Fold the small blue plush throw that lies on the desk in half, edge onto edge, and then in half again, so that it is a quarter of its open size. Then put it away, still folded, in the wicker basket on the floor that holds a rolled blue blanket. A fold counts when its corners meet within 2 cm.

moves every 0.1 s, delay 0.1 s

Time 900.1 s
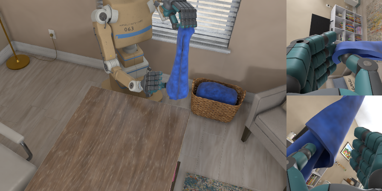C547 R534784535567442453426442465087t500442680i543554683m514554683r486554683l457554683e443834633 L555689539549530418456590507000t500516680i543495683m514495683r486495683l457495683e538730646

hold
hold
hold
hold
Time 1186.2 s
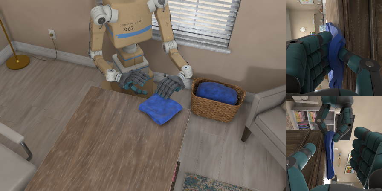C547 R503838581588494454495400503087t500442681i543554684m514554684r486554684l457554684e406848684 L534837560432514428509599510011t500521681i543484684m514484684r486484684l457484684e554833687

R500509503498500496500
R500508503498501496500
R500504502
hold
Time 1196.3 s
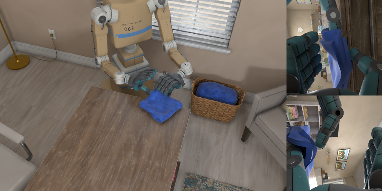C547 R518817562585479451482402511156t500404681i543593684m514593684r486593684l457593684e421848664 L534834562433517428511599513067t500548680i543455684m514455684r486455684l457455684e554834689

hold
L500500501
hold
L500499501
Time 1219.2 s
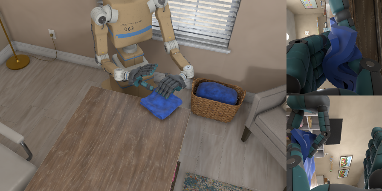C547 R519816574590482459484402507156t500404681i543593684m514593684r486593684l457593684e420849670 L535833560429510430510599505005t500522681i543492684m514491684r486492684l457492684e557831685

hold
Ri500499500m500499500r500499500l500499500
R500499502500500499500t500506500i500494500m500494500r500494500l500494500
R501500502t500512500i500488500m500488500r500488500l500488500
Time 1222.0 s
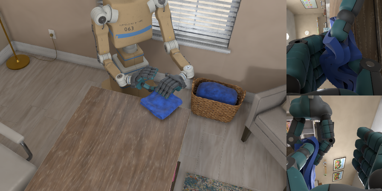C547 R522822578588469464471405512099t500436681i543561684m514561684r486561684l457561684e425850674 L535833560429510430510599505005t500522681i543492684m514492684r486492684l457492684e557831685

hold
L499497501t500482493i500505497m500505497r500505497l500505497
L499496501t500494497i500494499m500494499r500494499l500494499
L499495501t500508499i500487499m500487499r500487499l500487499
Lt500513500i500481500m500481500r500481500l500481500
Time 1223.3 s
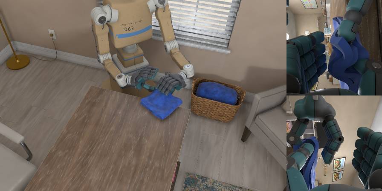C547 R522822578588469464471405512099t500436681i543561684m514561684r486561684l457561684e425850674 L534830559429510430510599505041t500535680i543468683m514468683r486468683l457468683e557830685

hold
L500497501
hold
hold
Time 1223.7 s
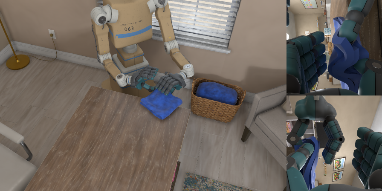C547 R522822578588469464471405512099t500436681i543561684m514561684r486561684l457561684e425850674 L534830559429510430510599505041t500535680i543468683m514468683r486468683l457468683e557830685

hold
R500496501 L499498502
R500495501 L498498503
R500494501 L497499503
R500494501 L497499503
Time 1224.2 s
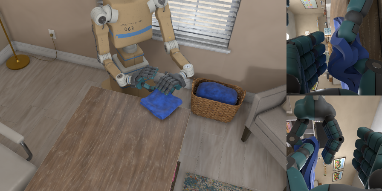C547 R522821578588469464471405512099t500436681i543561684m514561684r486561684l457561684e425850673 L534830560429510430510599505041t500535680i543468683m514468683r486468683l457468683e556831685

R501493500 L497499504
R501494500 L497499504
L497499504
L498498504
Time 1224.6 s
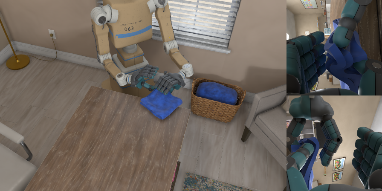C547 R522819577588469464471405512099t500436681i543561684m514561684r486561684l457561684e425850673 L533830561429510430510599505041t500535680i543468683m514468683r486468683l457468683e555832686

L498498503t500499500
L498499503
R500498501
hold
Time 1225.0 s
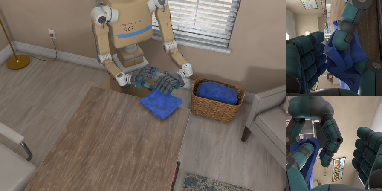C547 R522819577588469464471405512099t500436681i543561684m514561684r486561684l457561684e425850673 L532830561429510430510599505041t500535680i543468683m514468683r486468683l457468683e555832687

hold
R496502504501500503500 L500496501t500506500i500494500m500494500r500494500l500494500
R492507506502500506500 L500495500t500514500i500488500m500488500r500488500l500488500
R490511506503501507500 L501494500t500522500i500484500m500484500r500484500l500484500
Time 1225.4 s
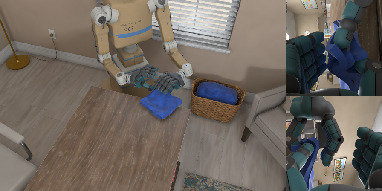C547 R521821578589473464475404510099t500436681i543561684m514561684r486561684l457561684e423850674 L532829561429510430510599505049t500538680i543463683m514463683r486463683l457463683e555832687

R491512504502502506500 L501495500i500484500m500484500r500484500l500484500
R493512503502503504500 L501495499t500512500
R494512503502503504500 L501494499t500505500
R494511503501502504500 L502494499i500498500m500498500r500498500l500498500
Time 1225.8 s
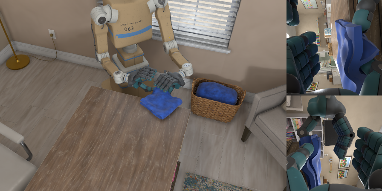C547 R517827579589481459483402508099t500436681i543561684m514561684r486561684l457561684e420850679 L533828561429510430510599505080t500555680i543449683m514449683r486449683l457449683e556831686

R494510502501502504500 L502494499
R496508501501502503500 L501495499
R498506500502502503500 L501495500
R499506499502502503500 L501495500
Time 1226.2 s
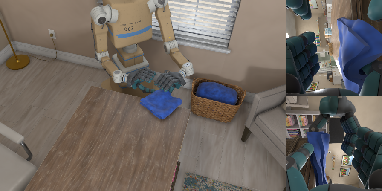C547 R515831579589487456488401506099t500436681i543561684m514561684r486561684l457561684e419850681 L533826560429510430510599505081t500555680i543448683m514448683r486448683l457448683e556830685

R500506499501502503500 L501494499
R501506499501501503500 L501494499
R501506498502501504500 L500495500
R501505498502501504500 L500496501
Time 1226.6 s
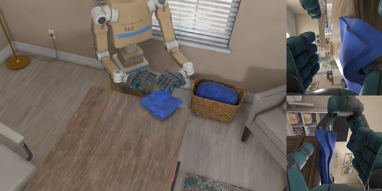C547 R516835578589492454493400504099t500436681i543561684m514561684r486561684l457561684e420850681 L534825559429510430510599505081t500555680i543448683m514448683r486448683l457448683e557830684

R500504498502501503500
R500502499501501502500 Lt500501500
hold
hold
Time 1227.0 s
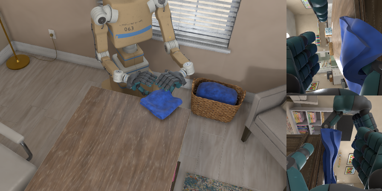C547 R516837577588496453496400502099t500436681i543561684m514561684r486561684l457561684e420850681 L534825559429510430510599505081t500555681i543448683m514448683r486448683l457448683e557830684

Li500489500m500489500r500489500l500489500
Li500490500m500490500r500490500l500490500
Li500488500m500488500r500488500l500488500
Li500488499m500488499r500488499l500488499
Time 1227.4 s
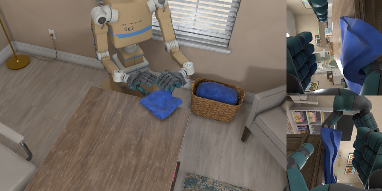C547 R516837577588496453496400502099t500436681i543561684m514561684r486561684l457561684e420850681 L534825559429510430510599505091t500555680i543439684m514439684r486439684l457439684e557830684

Li500488499m500488499r500488499l500488499
Li500488498m500488498r500488498l500488498
Li500489498m500489498r500489498l500489498
Li500491499m500491499r500491499l500491499
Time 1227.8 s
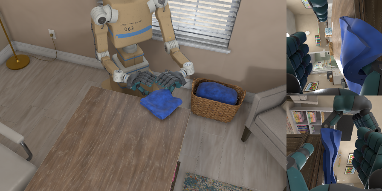C547 R516837577588496453496400502099t500436681i543561684m514561684r486561684l457561684e420850681 L534825559429510430510599505105t500555680i543425682m514425682r486425682l457425682e557830684

hold
Li500495500m500495500r500495500l500495500
Li500495500m500495500r500495500l500495500
Li500495500m500495500r500495500l500495500
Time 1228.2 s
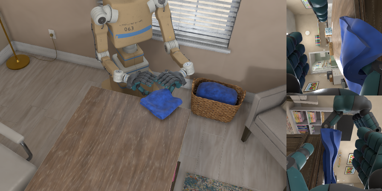C547 R516837577588496453496400502099t500436681i543561684m514561684r486561684l457561684e420850681 L534825559429510430510599505112t500555680i543417682m514417682r486417682l457417682e557830684

Li500495500m500495500r500495500l500495500
Li500495499m500495499r500495499l500495499
Li500495499m500495499r500495499l500495499
Li500495499m500495499r500495499l500495499
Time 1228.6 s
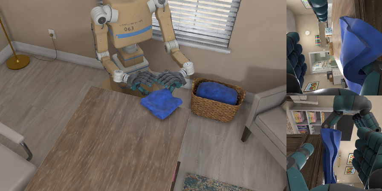C547 R516837577588496453496400502099t500436681i543561684m514561684r486561684l457561684e420850681 L534825559429510430510599505118t500555680i543411681m514411681r486411681l457411681e557830684

Li500496499m500496499r500496499l500496499
Rt500501500i500498500m500498500r500498500l500498500 Li500496499m500496499r500496499l500496499
R502498498501501502500t500507500i500492500m500492500r500492500l500492500 Li500496499m500496499r500496499l500496499
R503497493502501504500t500511500i500488500m500488500r500488500l500488500
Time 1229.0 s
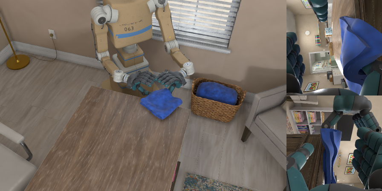C547 R516837577588497453498400501096t500437681i543559684m514559684r486559684l457559684e420850681 L534825559429510430510599505123t500555680i543407680m514407680r486407680l457407680e557830684

R503496491502502505500t500511500i500488500m500488500r500488500l500488500 Li500497499m500497499r500497499l500497499
R503496490503502505500t500511500i500488500m500488500r500488500l500488500 Li500497499m500497499r500497499l500497499
R503497491503502505500t500511500i500488500m500488500r500488500l500488500 Li500497499m500497499r500497499l500497499
R503497491502502506500t500511500i500488500m500488500r500488500l500488500 Li500497500m500497500r500497500l500497500
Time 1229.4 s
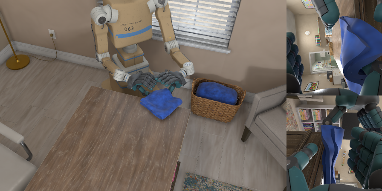C547 R518836572587506451505400497070t500448681i543544684m514544684r486544684l457544684e422850676 L534825559429510430510599505126t500555680i543403679m514403679r486403679l457403679e557830684

R502497491502502505500t500512500i500489500m500489500r500489500l500489500
R502496491503502505500t500512500i500495500m500495500r500495500l500495500 Li500497500m500497500r500497500l500497500
R502495494503502504500t500502500i500499500m500499500r500499500l500499500 Li500496499m500496499r500496499l500496499
R502493498502501503500t500507498i500496499m500496499r500496499l500496499 Li500495498m500495498r500495498l500495498
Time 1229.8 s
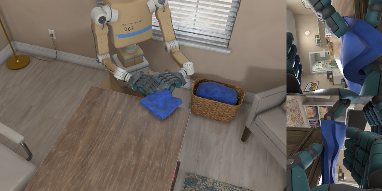C547 R518835568585514449512401493051t500459681i543536684m514536684r486536684l457536684e423849671 L534825559429510430510599505130t500555680i543400679m514400679r486400679l457400679e557830684

R501493500501501503500t500504500i500498500m500498500r500498500l500498500 Li500495498m500495498r500495498l500495498
R501493501501501504500t500507498i500497499m500497499r500497499l500497499 Li500495498m500495498r500495498l500495498
R501492501502501503500t500501500i500499500m500499500r500499500l500499500 Li500496498m500496498r500496498l500496498
R501492500502501503500t500503500i500499500m500499500r500499500l500499500 Li500496498m500496498r500496498l500496498
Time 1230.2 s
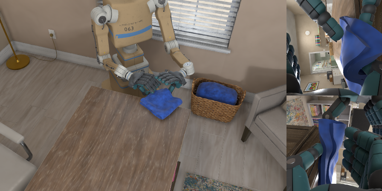C547 R519833568584519448516402490044t500463680i543533683m514533683r486533683l457533683e425849669 L534825559429510430510599505135t500555680i543394677m514394677r486394677l457394677e557830684

R501493500501500503500t500500501i500501500m500501500r500501500l500501500 Li500496498m500496498r500496498l500496498
R501492500501500503500
R501493500502500503500 Li500497499m500497499r500497499l500497499
R502493500502500504500 Li500497499m500497499r500497499l500497499
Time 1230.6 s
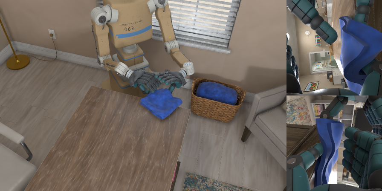C547 R519830567582524449521403487045t500463681i543534683m514534683r486534683l457534683e426849665 L534825559429510430510599505139t500555680i543390675m514390675r486390675l457390675e557830684

R502493500502500504500 Li500497499m500497499r500497499l500497499
R502493499502500504500 Li500496498m500496498r500496498l500496498
R502492499503500504500 Li500496498m500496498r500496498l500496498
R502492499503501504500 Li500497498m500497498r500497498l500497498
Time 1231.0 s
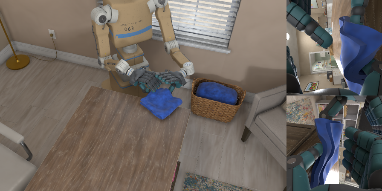C547 R520828567581531450527405484045t500463681i543534683m514534683r486534683l457534683e428847660 L534825559429510430510599505144t500555680i543385673m514385673r486385673l457385673e557830684

R502493500
R501496501
hold
hold
hold
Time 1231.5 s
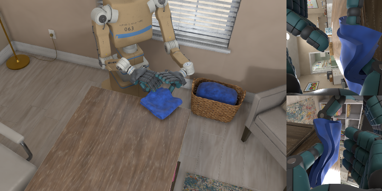C547 R521827566580534450529406482045t500463681i543534683m514534683r486534683l457534683e429847659 L534825559429510430510599505145t500555680i543384672m514384672r486384672l457384672e557830684

R501498500499500499500
R502498499
R503498498499500499500
R503498498499500498500
R502498499499500498500
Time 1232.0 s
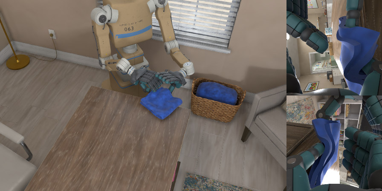C547 R522827565580532449527405483045t500463681i543534683m514534683r486534683l457534683e430847659 L534825559429510430510599505145t500555680i543384672m514384672r486384672l457384672e557830684

R502498499
R503497499499499498500
R503497498
R502498498499500499500t500501499
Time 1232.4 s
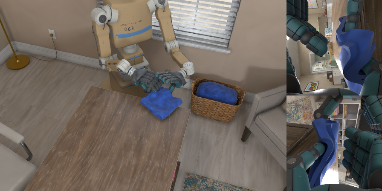C547 R523826564581529450524404485045t500463681i543534683m514534683r486534683l457534683e430847658 L534825559429510430510599505145t500555680i543384672m514384672r486384672l457384672e557830684

R502498499498500498500
hold
hold
R500498501
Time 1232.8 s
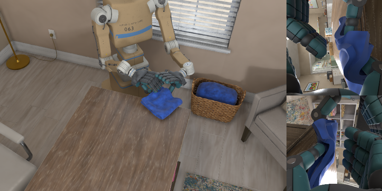C547 R523826564582527449523404486044t500464680i543534683m514534683r486534683l457534683e430847658 L534825559429510430510599505145t500555680i543384672m514384672r486384672l457384672e557830684

hold
R501498501501501501500t500502500i500498500m500498500r500498500l500498500
R501499500503501505500t500504500i500496500m500496500r500496500l500496500
R502500500505501508500
R502501500506502510500t500504500i500496500m500496500r500496500l500496500
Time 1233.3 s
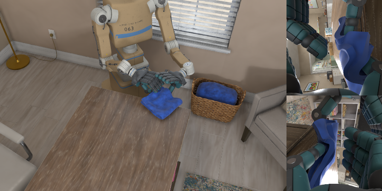C547 R524827563580532449527405483040t500466680i543532683m514532683r486532683l457532683e432846656 L534825559429510430510599505145t500555680i543384672m514384672r486384672l457384672e557830684

R502501500506502511500t500504500i500496500m500496500r500496500l500496500
R501500501507501511500i500496500m500496500r500496500l500496500
R500500501507502510500t500504500i500496500m500496500r500496500l500496500
R499501501i500496500m500496500r500496500l500496500
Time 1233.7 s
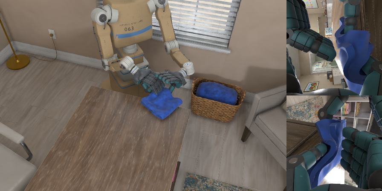C547 R524828563573549452541413473032t500469680i543527683m514527683r486527683l457527683e439843649 L534825559429510430510599505146t500555680i543384672m514384672r486384672l457384672e557830684

R500501502501500502500t500504500i500496500m500496500r500496500l500496500
R499501502t500504501i500496501m500496501r500496501l500496501
R499500502i500496501m500496501r500496501l500496501
R498501502t500504500i500496500m500496500r500496500l500496500
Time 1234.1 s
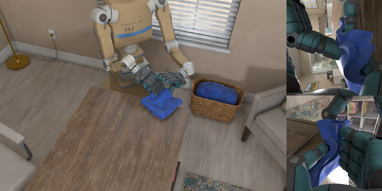C547 R524829563571553452544415471024t500473680i543523683m514523683r486523683l457523683e439843649 L534825559429510430510599505146t500555680i543384672m514384672r486384672l457384672e557830684

R498501502t500505500i500494500m500494500r500494500l500494500
R498501502t500505500i500494500m500494500r500494500l500494500
R498501502t500505500i500495500m500495500r500495500l500495500
R498501502t500505500i500495500m500495500r500495500l500495500
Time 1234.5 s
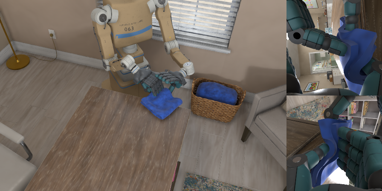C547 R523830564571552452544415471014t500477680i543516684m514516684r486516684l457516684e438844650 L534825559429510430510599505146t500555680i543384672m514384672r486384672l457384672e557830684

R499501502t500505500i500494500m500494500r500494500l500494500
R499500502t500505500
Rt500506500i500494500m500494500r500494500l500494500
Rt500501499i500494499m500494499r500494499l500494499
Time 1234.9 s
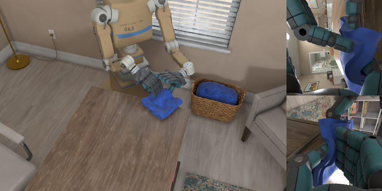C547 R523831564571552452544415471007t500479681i543512684m514512684r486512684l457512684e438844651 L534825559429510430510599505146t500556680i543384672m514384672r486384672l457384672e557830684

Rt500501499i500493499m500493499r500493499l500493499
Rt500504499i500497499m500497499r500497499l500497499
Rt500511496i500496498m500496498r500496498l500496498
Rt500518493i500494497m500494497r500494497l500494497
Rt500522491i500492496m500492496r500492496l500492496
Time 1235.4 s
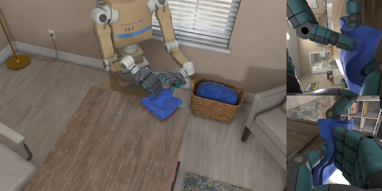C547 R523831564571552452544415471004t500479681i543509684m514509684r486509684l457509684e438844651 L534825559429510430510599505146t500556680i543384672m514384672r486384672l457384672e557830684

hold
hold
R499496502498500498500
R498493502497499496500
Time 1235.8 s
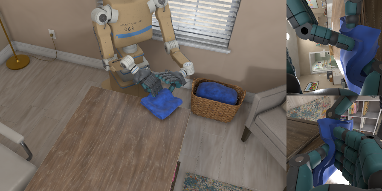C547 R523831564571551452543414472002t500481680i543509684m514509684r486509684l457509684e437844652 L534825559429510430510599505146t500556680i543384672m514384672r486384672l457384672e557830684

R498492502497499495500
R498492502497499494500
R499492502496499494500
R499492502496499495500
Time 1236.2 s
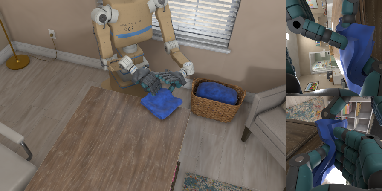C547 R522828565576543451536410477002t500481680i543509684m514509684r486509684l457509684e433845654 L534825559429510430510599505146t500556680i543384672m514384672r486384672l457384672e557830684

R499493502496499494500
R499492502496499492500
R499492502495499492500
R499493501495498492500
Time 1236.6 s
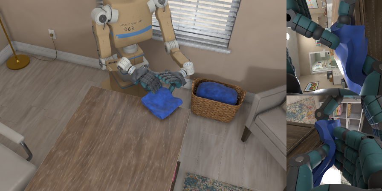C547 R522825565580532449527405483002t500481680i543509684m514509684r486509684l457509684e430847657 L534825559429510430510599505146t500556680i543384672m514384672r486384672l457384672e557830684

R499493501495498492500
R499493501495499492500
hold
hold
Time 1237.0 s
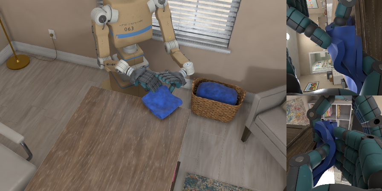C547 R521823565584521449518402489002t500482680i543509684m514509684r486509684l457509684e426847660 L534825559429510430510599505146t500556680i543384672m514384672r486384672l457384672e557830684

R500498501
hold
Rt500516494i500493497l500493497
Rt500512496i500494498m500494498r500494498l500494498
Rt500510497i500495498m500495498r500495498l500495498
Rt500508497i500496498m500496498r500496498l500496498
Rt500507498i500496498m500496498r500496498l500497498
Rt500506498i500497498m500497498r500497498
R500498501499499499500t500505499i500497499m500497499r500497499l500497499
R500497502498499497500
